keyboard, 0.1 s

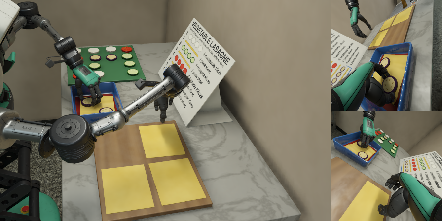R 24 663 931, 0 100 0, -22 0 98, 56, tips 15 11 124, 21 82 125, 4 82 125, -13 83 122, -28 84 109. L -257 743 1107, 1 100 0, -87 1 49, 46, tips 15 -15 124, 24 -77 125, 7 -77 125, -10 -42 56, -22 -42 51. Base. Camera 771, 4 57 82, 100 -6 0

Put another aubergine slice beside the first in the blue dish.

L> f1 s1 x15
